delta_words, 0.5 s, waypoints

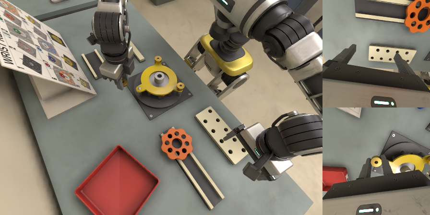R -95 450 321, 1 100 0, 35 -1 94, 28. L 270 450 81, 0 100 0, -45 0 89, 110. Base. Camera 566, 7 89 45, 100 -8 0

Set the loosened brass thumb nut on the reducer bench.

R left 16 down 49 near 3 cw 52 close 28 L right 0 B500500500
